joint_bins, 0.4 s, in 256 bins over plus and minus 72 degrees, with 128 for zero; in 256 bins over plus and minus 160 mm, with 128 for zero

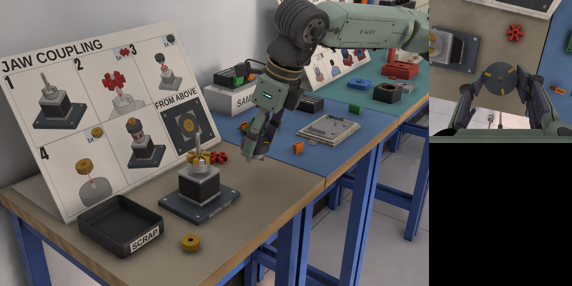R joints 49 98 -68 135 -83 89 57, 579 146 934, 25 16 -96, 53 -85 -1, 58. Torso joints 618. Camera -57 602 1322, 78 -44 -45, -50 -87 -1

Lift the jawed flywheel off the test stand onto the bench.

128 125 117 132 118 123 131 96 128
